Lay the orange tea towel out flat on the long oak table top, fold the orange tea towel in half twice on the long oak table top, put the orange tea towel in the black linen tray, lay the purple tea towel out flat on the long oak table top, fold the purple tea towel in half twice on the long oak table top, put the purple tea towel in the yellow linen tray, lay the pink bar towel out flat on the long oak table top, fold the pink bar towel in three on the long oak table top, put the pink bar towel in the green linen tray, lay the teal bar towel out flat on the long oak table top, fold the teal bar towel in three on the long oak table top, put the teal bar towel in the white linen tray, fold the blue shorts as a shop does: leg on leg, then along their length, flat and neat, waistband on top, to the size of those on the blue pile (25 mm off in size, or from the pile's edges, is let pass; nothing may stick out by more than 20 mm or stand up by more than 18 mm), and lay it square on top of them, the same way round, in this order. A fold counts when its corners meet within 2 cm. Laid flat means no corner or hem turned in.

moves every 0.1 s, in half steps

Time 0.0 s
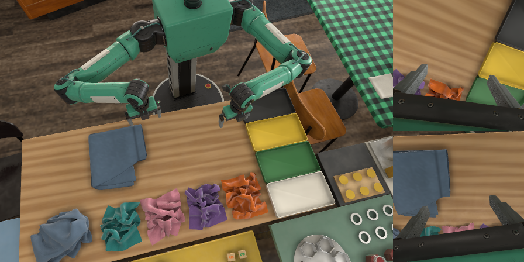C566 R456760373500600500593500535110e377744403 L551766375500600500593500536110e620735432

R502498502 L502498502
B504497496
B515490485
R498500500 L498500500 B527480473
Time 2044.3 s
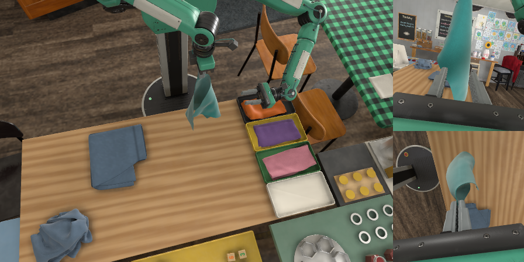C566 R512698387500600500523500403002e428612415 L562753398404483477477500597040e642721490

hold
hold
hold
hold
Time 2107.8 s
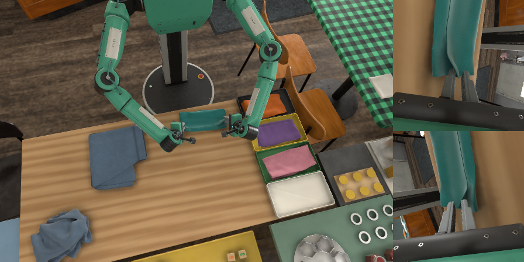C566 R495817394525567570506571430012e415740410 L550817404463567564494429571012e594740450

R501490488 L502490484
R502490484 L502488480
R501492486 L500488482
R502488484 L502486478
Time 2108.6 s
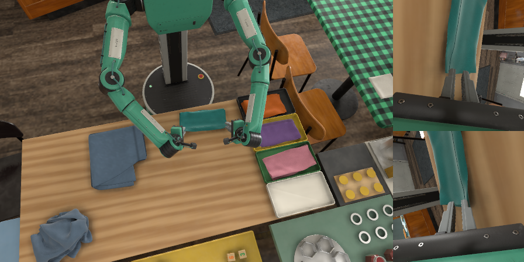C566 R496812385525568569506570429012e420739409 L551812392463567564494429571012e582741445

R501476486490500499500 L502476484490500499500
R503474490488500499500 L501474486488500499500
R503476492490500499500 L501476486488500499500
R501474488490500499500 L501476486488500499500
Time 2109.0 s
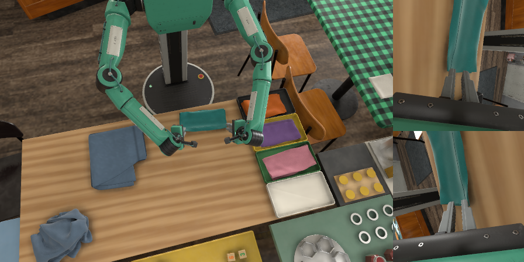C566 R496807383526573564507565424012e419734408 L551807389464573558494436576012e583737445

R501472488488500499500 L501476488488500497500
R500472500484500498500 L500474498484500498500
R499470512480500498500 L499470510480500498500e551456517
R498468518478500498500 L500468518478500498500e558452524
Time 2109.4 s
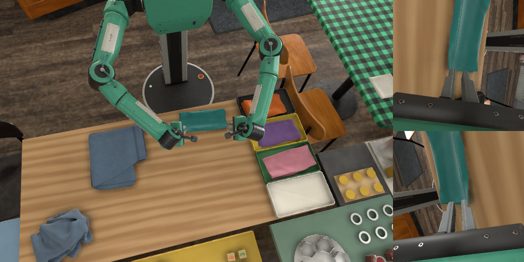C566 R496801383526580554507554416012e413728408 L551802388465580549493446584012e591729447

R498468518478500498500 L498468518478500498500e552458525
R498470516480500498500 L498470516480500500500e546464527
R498472516480500498500 L499470514480500500500
R498470516478500498500 L499468514478500498500
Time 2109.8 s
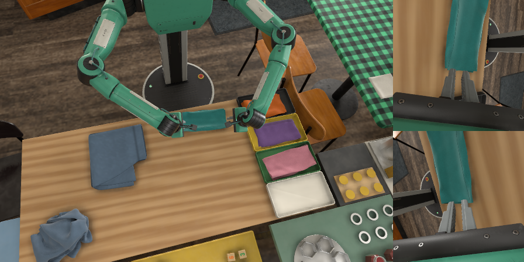C566 R496795386528587541508540409012e405720409 L551795391466587536492460591012e603720453

R496472518478500498500 L499470514478500498500
R496470518478500498500 L499470514480500498500
R496472516482500498500e481464508 L499472514480500498500
R499480510488500499500 L499482508
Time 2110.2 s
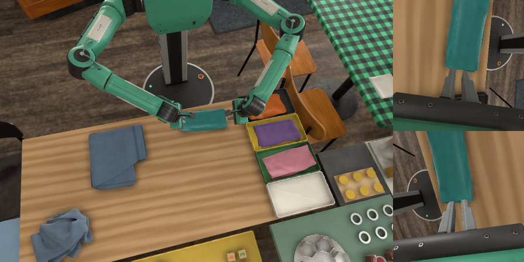C566 R495790389529592528509526404012e399711411 L551790394468592522492474596012e611713460

L500492504496500502500
hold
hold
R509518515494500497496 L486518515492498501496
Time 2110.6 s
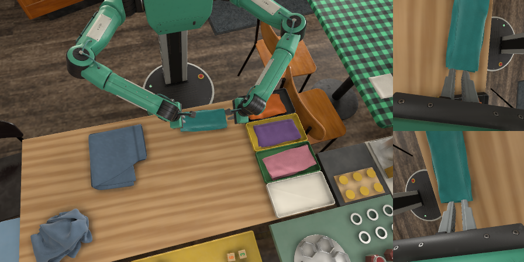C566 R496790389529592526508525404012e399710412 L551790393467592521492475597012e612712461

R519538528484500494500 L475536528484496502500
R525546533481498492500 L471544533481496504497
R525544531483498492497 L471542529481496504500
R523544528483498492500 L471544527481496504500
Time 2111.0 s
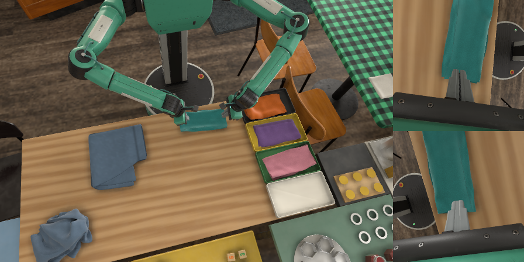C566 R501800395533593515511512401000e399712411 L544800400464593507489488599001e617715465

R523546528483500492500 L471544525481498504500
R514552525487500493500 L482550522486498503500e506518505
R502560522490500497500e515520495 L490558519490500501500e500522498
R496562518492500499500e519522494 L494562518492500499500
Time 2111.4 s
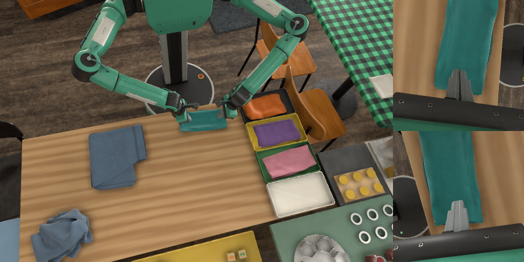C566 R503812400537593506511502401000e402715410 L541811404463593498489498599001e619719467

R498556516494500499500e517524496 L496556516494500499500
R499536510496500500500e510518497 L497534512496500500500
R499512506498500500500 L499510508498500500500
hold
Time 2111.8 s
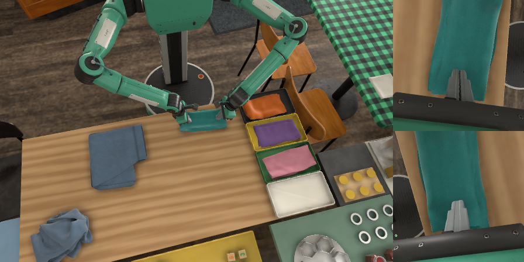C566 R503818401537593504511500401000e404718410 L541817406463593496489500599001e619722467

hold
R498506502 L500508500
R498514502 L502516500
R498518502 L500520502
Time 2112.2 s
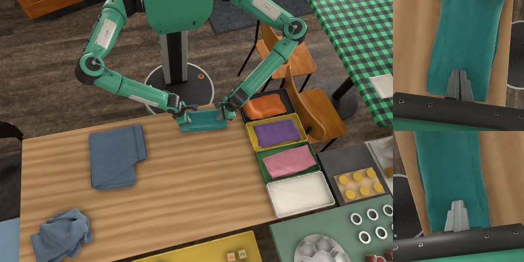C566 R503820402537593504511500401000e404719410 L541820406463593496489500599001e619723466

R498518502 L498518502
R498516502 L498518502
R500514502 L500516502
R500508502
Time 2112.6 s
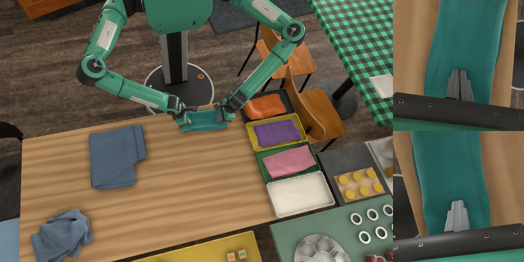C566 R503823402537593504511500401000e405721409 L541823406463593496489500599001e618726466

hold
L500504502500500500497
hold
hold
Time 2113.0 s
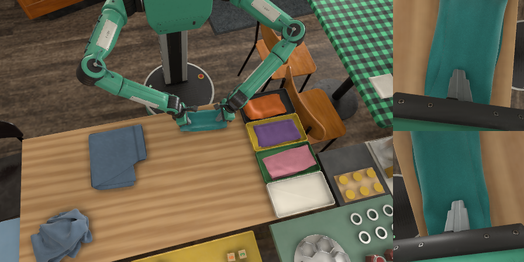C566 R503823402537593504511500401000e405721409 L541823406463593495489500599000e618726466

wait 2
R497506508500498500500 L499504510
R495506512 L498504516500498500500
R494506516500498500500 L496504522500496500500
R494504520502496500500 L496504524502496500500
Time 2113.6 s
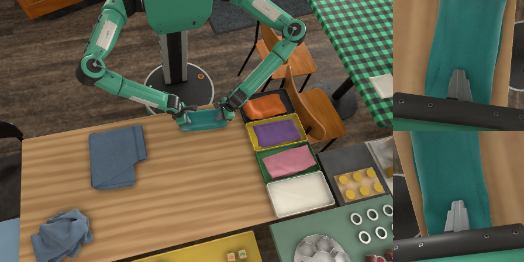C566 R503823403538593504512499401000e404721410 L540823408463593494487501599000e619725467

R494506520502496502500 L494504522
R494506518 L494504520500498498500
R497506514500498500500 L496504516
L499504510502498500500
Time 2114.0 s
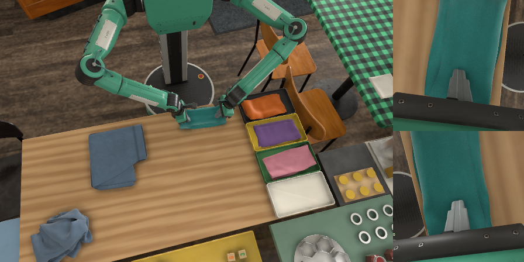C566 R502823405537593505514499401000e404721410 L540823411463593494486501599000e620724467

hold
R497506506502500502500
hold
hold
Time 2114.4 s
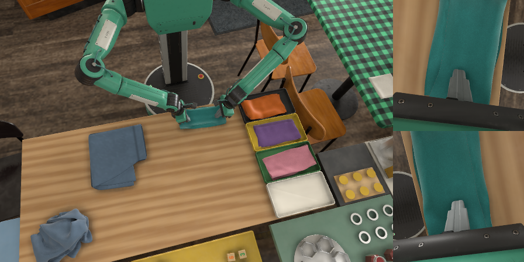C566 R502823405537593505515499401000e404721410 L540823411463593494485500599000e620724467

R497506512502498500500 L497506514
R494506520502496500500 L495506526500498500500
R491506525500496500500 L493506531500494500500
R492506523500496502500 L493506529
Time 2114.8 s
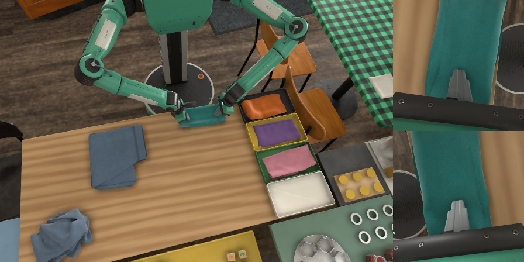C566 R501823408538593506517499401000e403721410 L539823414463592493483501599000e621723469

R494506523502494502500 L493506529502496498500e498494498
R494506523502494500500 L495506530502496498500e500494500
R494506523502496500500 L493506529502496500500e502494500
R494506523500496502500e504502498 L493506531502494500500e502500502
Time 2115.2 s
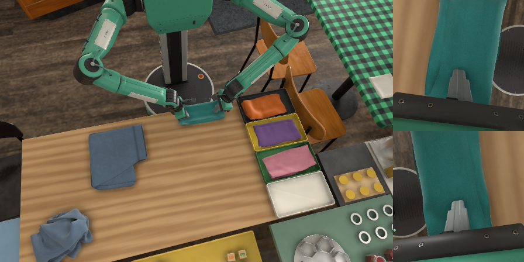C566 R500823412537593507520499402000e403721410 L538823419463593492480501598000e621721469

R494506523500494502500e504500498 L493506531e506508505
R494506520e504502498 L493506527502496500500e505514507
R494506516502498500500e502506500 L494504520e504514504
hold
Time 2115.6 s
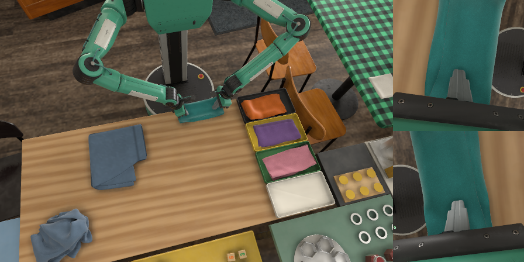C566 R500823415537593508523499403000e403720410 L537823424463593491477500597000e623722471

hold
hold
hold
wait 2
R494490503500500504500 L502488504500500498500
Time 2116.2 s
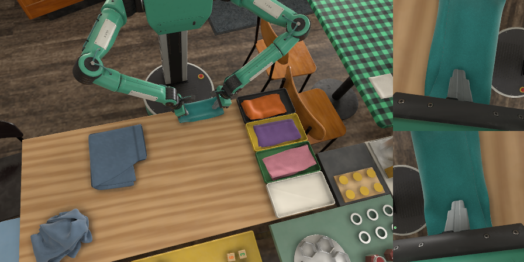C566 R500823415537593508523499403000e403720410 L537823424463593491477500597000e623722471

R492472503 L504472504500500496500
R494460503500500504500 L504460504501500494500
R494460503499500506500 L504458504
R496474504 L502472504
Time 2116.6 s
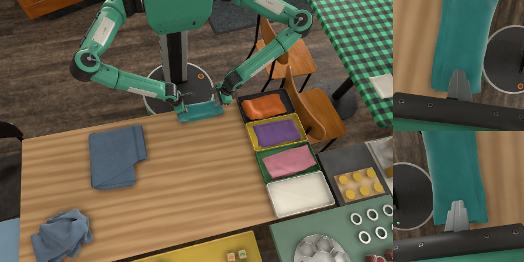C566 R498816415533594508523500403000e401715411 L538816425466594491477501597000e624718472

L502490502500500498500
hold
hold
hold
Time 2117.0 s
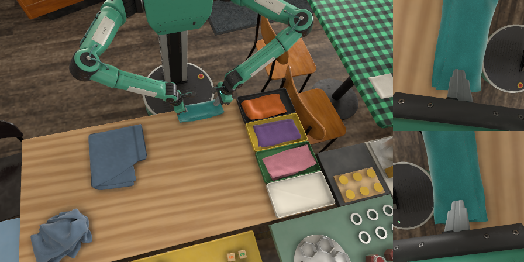C566 R498816415533594508523500403000e401714411 L538815424467594492477501597000e624717472

hold
hold
hold
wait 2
Le509532509
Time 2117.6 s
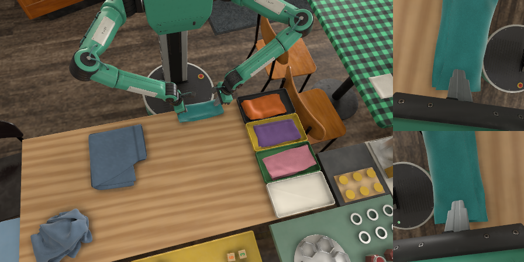C566 R498816415533594508523500403000e401714411 L538815425467594492477501597000e624717472

Le518560522
Le518570526
Le514570525
Le510568525
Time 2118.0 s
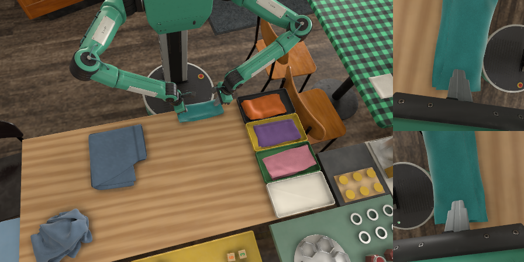C566 R498816416533594508523500403000e401713411 L538815425467594492477500597000e628730478

Le508570525
Le504568524
Le500568524
Le496566524
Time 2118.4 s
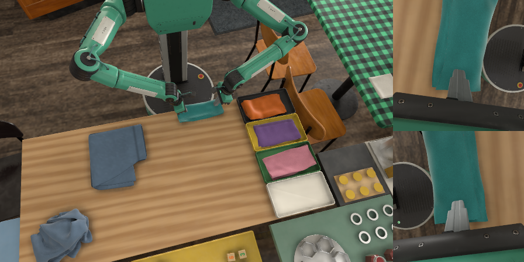C566 R498816415533594508523500403000e401714411 L538815425467594492477500597000e629744483

Le492568523
Le488566523
L498500502500500500500e484566521
Le482566520
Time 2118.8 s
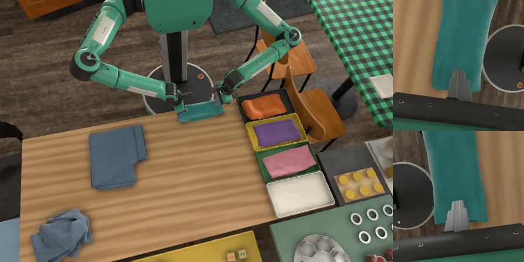C566 R498816416533594508523500403000e401714411 L538815425467594492477500597000e627758489

Le478566522
Re492516501 Le480550516
Re478546504
Re465570509 Le496502498
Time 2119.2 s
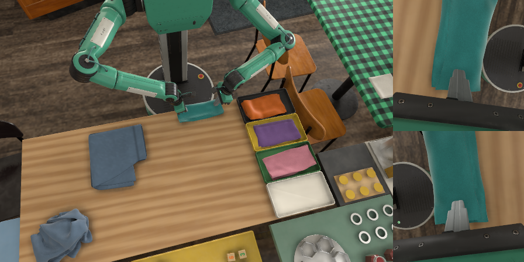C566 R498815416533594508523500403000e399718411 L538815425467594492477500597000e624768493

Re463576512
R500500502e466576515
Re474574516 Le498506500
Re478574518
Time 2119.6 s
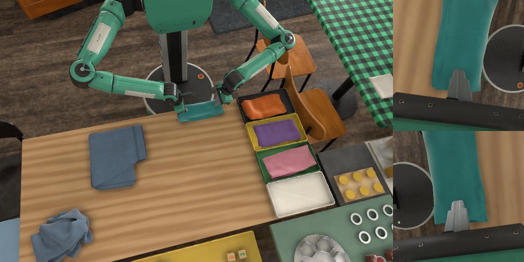C566 R498816416533594508523500403000e392733414 L538815425467594492477500597000e624768493

Re482574520
Re484572523
Re487572525
Re491572525
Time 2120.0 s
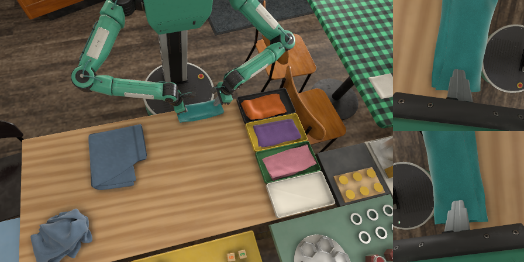C566 R498816416533594508523500403000e388749419 L538815425467594492477500597000e624768493

Re495570528
R500498502500500500540e499568528 L500498500500500500540
R489484491497504508540e507536513 L513484495503494492540
R474466477496510522540e515492489 L531464491508488479540
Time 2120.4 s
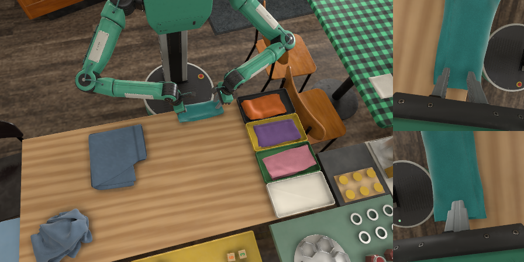C566 R496814414529595506521500402000e388761424 L540813424471595492474500597043e624768492

R469452465495514530540 L544452486509486471500
R467452465495516532540 L548450487509486471500
R465452466495516532540 L548450487511484471500
R467448469495516530540 L546448486511484471500
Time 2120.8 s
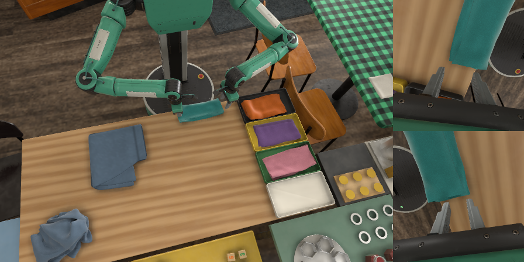C566 R489803406507600501509500400040e393753419 L550803420493600498463499593050e623760484

R475456471498522522520 L534458485508478479500
R488470479499532510500 L519472486503468490500
R496478483500538502500 L513480487500464496500
R495480485500538500500 L511480489500462498500
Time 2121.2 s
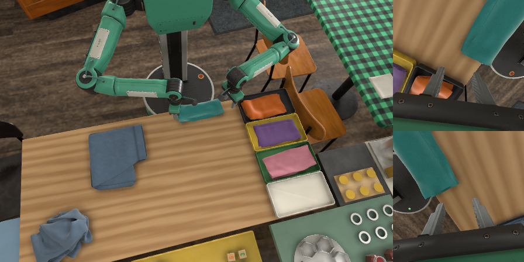C566 R487797401500600500485500401050e395748416 L555797417500600500443500582050e622756480

R495480485500538500500 L509480489500460500500
R496480483500538500500 L507480489500462500500
R496478483500538500500 L509480489500462500500
R495478485500538500500 L509480489498462500500e499490494
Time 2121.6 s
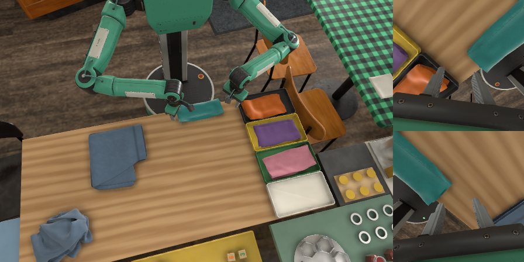C566 R486793397500600500458500409050e395747416 L557793414500600500421500562050e622755479

R497478488498538500500 L509480489498462500500e501484492
R497480486498540500500 L509478489500460500500
R497480486500540500500 L509478489500460500500
R497480486500538500500 L509478489500462500500
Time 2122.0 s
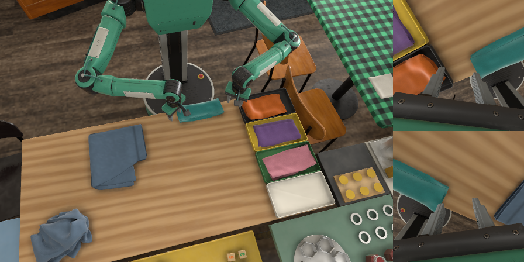C566 R485789394500600500433500426050e395746416 L559789411500600500407500536050e622753478

R499488494505532492500 L503486494501468508500
R503498506510524483500 L494498503500476522500
R505504515514520475500 L489506511499480528500
R506504517515518473500 L487506513501482530500
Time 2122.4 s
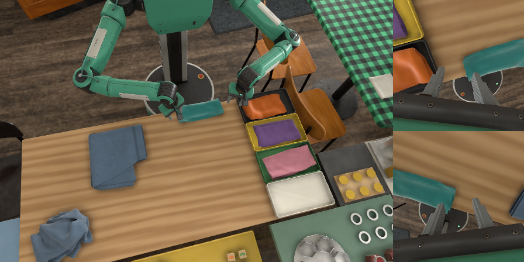C566 R486789395514599507422515440050e392749418 L558789412485599499403485519050e624755481

R507504515515518473500 L485504511501482530500
R507506515515518473500 L487504509501482530500
R507504515515520473500 L487504509499482530500
R507504515515520471500 L487504509499480532500
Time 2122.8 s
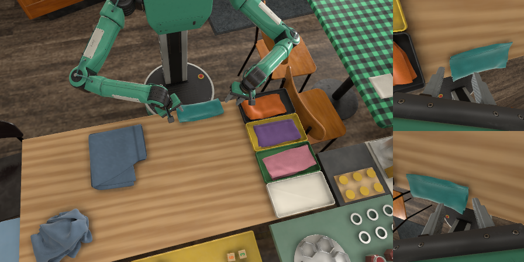C566 R488790398535593514419537454050e384755423 L555790414463593496407463505050e626760489

R507504513513518473500 L487504511501480530500
R505504513513518473500 L487504509501482530500
R507502513515518473500 L489502509501482530500
R507502513515518473500 L489502509501482530500
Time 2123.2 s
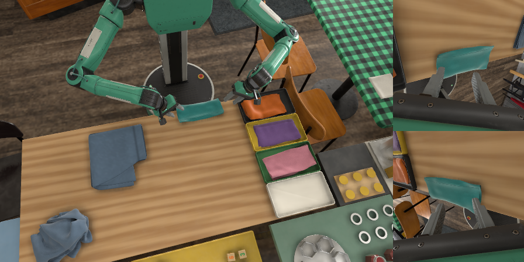C566 R489791400554582517424557470050e377761430 L552791415444582490418443492050e629765498

R507500513515520473500 L489502507499482530500
R505502513515520473500 L489502507499482530500
R507504513511514469500 L489502507497486532500
R509506513509508467500 L487504507495492534500
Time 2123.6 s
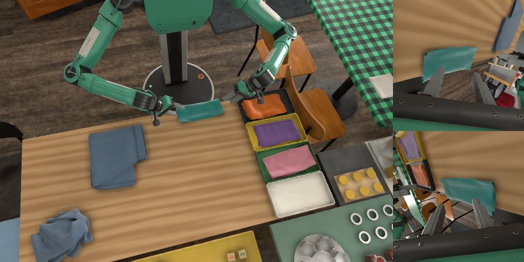C566 R491792403572567517435574485050e371767437 L550792416428567482435426485050e630770508

R507506513508504465500 L487506507490496535500
R507506511508502465500 L487506507490496535500
R505504511505502466500 L489506507491496533500
R507504511505504466500 L489504507489496533500
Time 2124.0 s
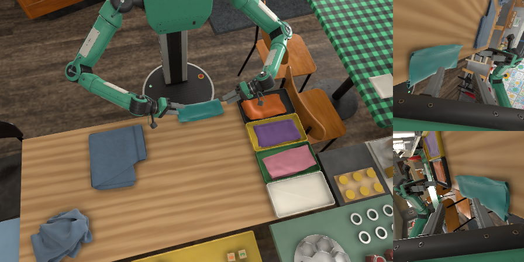C566 R492793404587546518456589490050e368775446 L548793418414546476456411489050e628777516

R507504513508504465500 L489504509489496533500
R507504513508504465500 L489504509491496533500
R505504511506504464500 L489504507491496533500
R503506510505504466500 L489502507490496535500
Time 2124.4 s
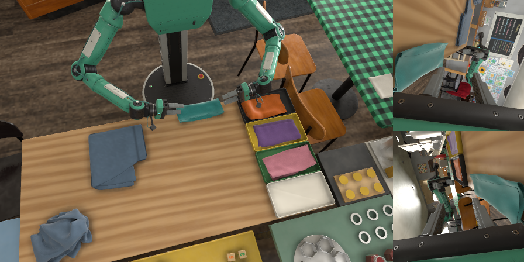C566 R494794407596521517480598495050e369785456 L546794419407521471480402494050e622787524

R503504510507504467500 L491502509491496533500
R503504510508504465500 L493504509491496533500
R503506514505514474500 L491506511491488525500
R500510520501526486500 L490510517493474513500
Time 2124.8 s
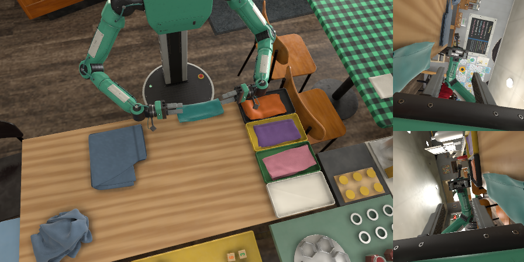C566 R494796409600500509500600500050e373796467 L544796421407500463500400500050e613796531

R496510524499532494500 L492510523496466504500
R495512526498534496500 L491512525498466504500
R496512524498536496500 L492512521498466504500
R496510522498536496500 L494514522498464504500
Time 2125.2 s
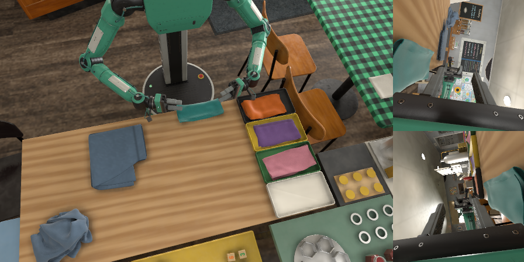C566 R493799414599496484503600498050e369800482 L543799425419497441502400503050e609800547

R496510524498536496500 L494512523498464504500
R496512524498534496500 L496512524496466502500
R494512523500536496500 L494512523496466504500
R492512523500536496500 L494514523498464504500
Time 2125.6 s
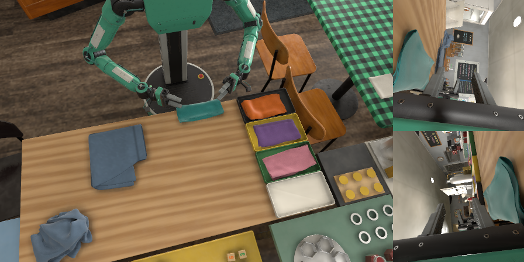C566 R492801418591494459505600497050e370804498 L542802430437493422504400506050e599803562

R491512525498534496500 L493514525498464504500
R491512525498534496500 L495512526498464504500
R495516526500536498500 L495514526500464502500
R498520524504538502500 L494520523506464501500
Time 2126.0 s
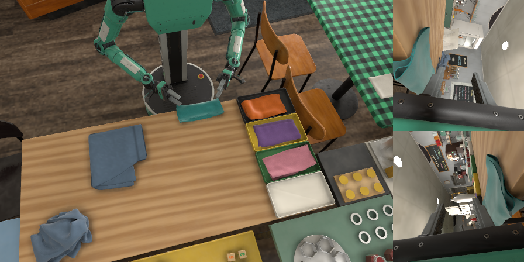C566 R491805424577492436506600495050e380809521 L541805436461492408503400507050e581807576

R500520524508538505500 L492522523508464499500
R500520524510538505500 L490524523510462499500
R497520526508538505500 L486522523510462499500
R497522530508538505500e616492626 L488522523510462499500
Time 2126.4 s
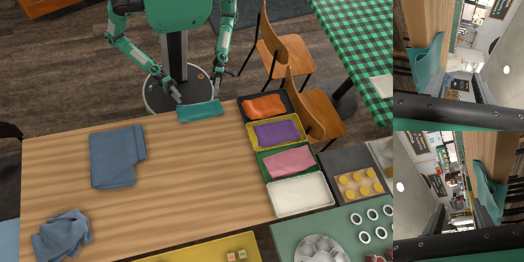C566 R490810429556499417501600500050e393810538 L538810440487500401502400500050e565807585

R499522528508534505500e628480625 L490520523508466499500
R498520522508532505500e604478591 L490518521508468499500e332482530
R498520520508530503500e561484550 L488518519508470499500e331470518
R496518520506530503500e539486532 L488518519508470499500e394474512
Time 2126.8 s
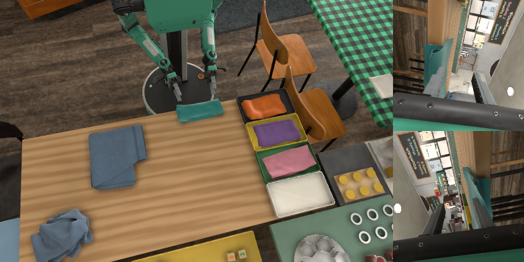C566 R490814434535506407499600506050e414807558 L536814445511506401501400494050e531803591

R496520522506528503500e537486528 L488516521506472501500e459484510
R506534521508520505500 L490530515508480501500e486494503
R515556514510510505500 L487556505512490501500e489502493
R514552505510504503500 L488552497510498501500e493506489
